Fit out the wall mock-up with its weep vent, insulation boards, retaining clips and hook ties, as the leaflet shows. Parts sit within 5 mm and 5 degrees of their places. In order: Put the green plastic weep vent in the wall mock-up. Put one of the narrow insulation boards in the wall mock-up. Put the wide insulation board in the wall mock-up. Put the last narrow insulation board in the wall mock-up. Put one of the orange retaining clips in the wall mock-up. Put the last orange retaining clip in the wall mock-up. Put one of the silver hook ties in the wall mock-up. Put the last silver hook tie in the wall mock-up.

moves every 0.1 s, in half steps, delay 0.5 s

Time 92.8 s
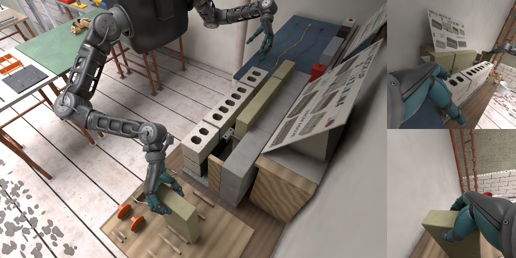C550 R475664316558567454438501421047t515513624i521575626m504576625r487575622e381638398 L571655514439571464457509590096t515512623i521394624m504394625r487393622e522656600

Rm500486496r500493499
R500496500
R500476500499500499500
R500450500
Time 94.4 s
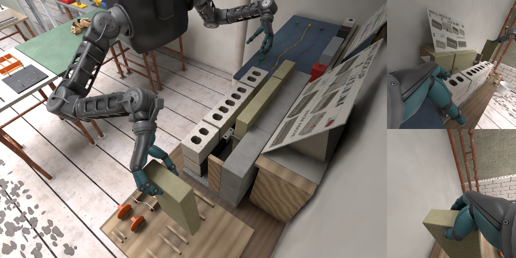C550 R475622316562562451438500422043t516517624i520575625m504575625r487575621e384626391 L571655514439571464457509590096t515512623i521394624m504394625r487393622e522656600

R513434515499484499500
R522458524497476500500
R530480532499468501500
R533494538499464501500
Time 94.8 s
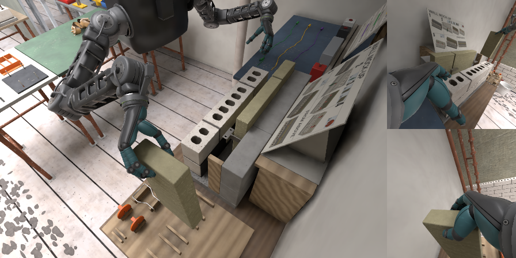C550 R475601316563560451438501422043t516517624i520575625m504575625r487575621e389622388 L571655514439571464457509590096t515512623i521394624m504394625r487393622e522656600

R535500539500462503500
R535502539500462503500
R536498538500462503500
R537500539500460503500t501546482r501494499
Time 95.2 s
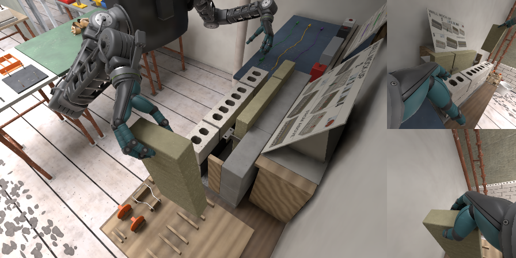C550 R478587320569558457447500415043t516517624i520575625m504575625r487575621e392617386 L571655514439571464457509590096t515512623i521394624m504394625r487393622e522656600

R537500539499460501500e500500500
R536500538499462501500e504496499
R536500538500462503500
R537500539500460503500
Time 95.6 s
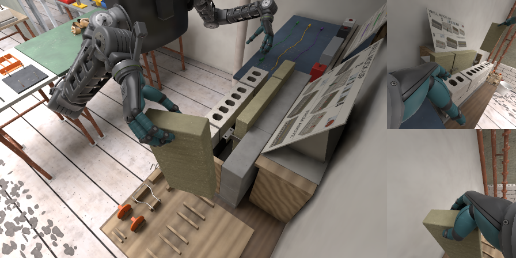C550 R487586330577560479474499403043t516517624i520575625m504575625r487575621e391618387 L571655514439571464457509590096t515512623i521394624m504394625r487393622e522656600

R537500539500460503500
R537498539500462503500
R539500538500462503500
R540500539500462503500
